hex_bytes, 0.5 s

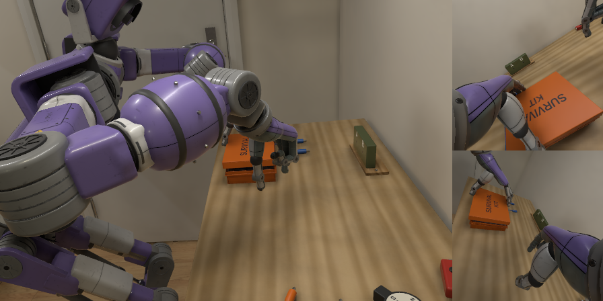R 52 348 642, 0 100 0, 69 0 73, 39, tips 15 9 124, 15 84 126, 6 43 74, -10 41 66. L 19 388 909, 0 100 -8, -99 1 11, 96, tips 15 19 120, 21 -113 121, 4 -113 122, -12 -113 118. Base. Camera 451, -5 41 91, 99 11 0

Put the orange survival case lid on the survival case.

8008008008008008009808008008008008008008008008008008008007FB7E58547E77F87E000080080080080080080080C80180080C80F80C800800800
